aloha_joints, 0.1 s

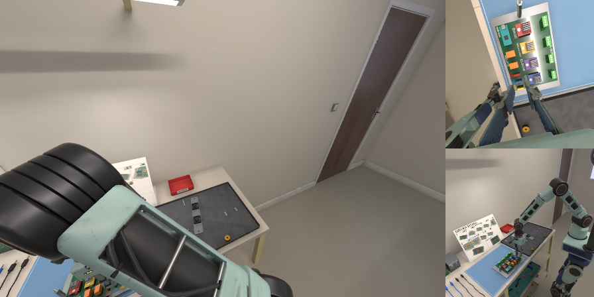R joints -56 39 -13 104 12 38 126, 378 352 84, 1 0 -100, 100 0 1, 29. Torso joints 441. Base. Camera 1 96 742, 78 -38 -51, -44 -90 0
[-0.970, 0.679, -0.225, 1.808, 0.212, 0.672, 2.203, 0.21, 0.441, 0.000, 0.000, 0.000]

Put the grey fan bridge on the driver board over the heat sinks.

[-0.923, 0.605, -0.245, 1.861, 0.203, 0.693, 2.158, 0.24, 0.441, 0.000, 0.000, 0.000]
